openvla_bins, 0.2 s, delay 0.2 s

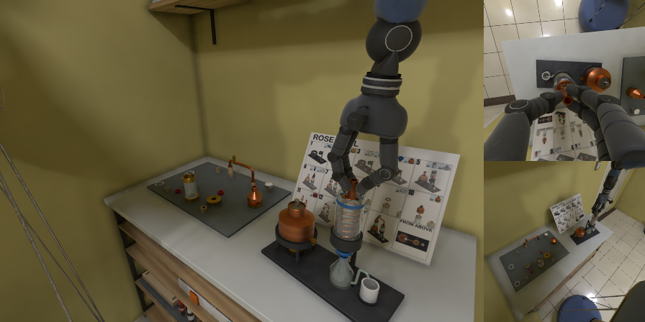R 233 43 516, -3 91 42, -63 -35 70, 4, tips 0 -14 176, 15 11 178, -15 15 177. Base. Camera 535, -5 -92 -38

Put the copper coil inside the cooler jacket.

128 129 128 128 128 128 13 128 126 128 128 130 128 128 129 128 128 128 128
